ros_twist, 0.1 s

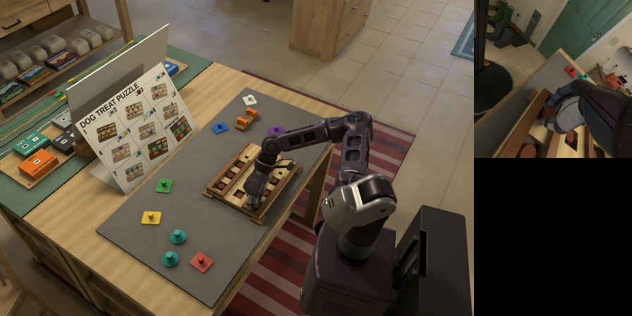R 304 -309 56, 0 0 -100, 26 97 0, 18, tips 12 24 104, 20 55 105, 5 56 105, -8 35 47, -18 35 42. Base. Camera 115 467 1120, 22 -65 -73, -95 -32 0

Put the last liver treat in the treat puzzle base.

twist: {linear: {x: 0.000, y: 0.000, z: 0.000}, angular: {x: 0.00, y: 0.00, z: 0.00}}
gripper: {position: 0.018}
thumb: {thumb_x: 0.000, thumb_y: -0.042, thumb_z: 0.000}
index: {index_x: 0.002, index_y: 0.029, index_z: 0.000}
middle: {middle_x: 0.000, middle_y: 0.030, middle_z: 0.000}
ring: {ring_x: 0.000, ring_y: -0.018, ring_z: 0.000}
little: {little_x: 0.000, little_y: 0.000, little_z: 0.000}
cmd_vel: {linear: {x: 0.000, y: 0.000}, angular: {z: 0.00}}
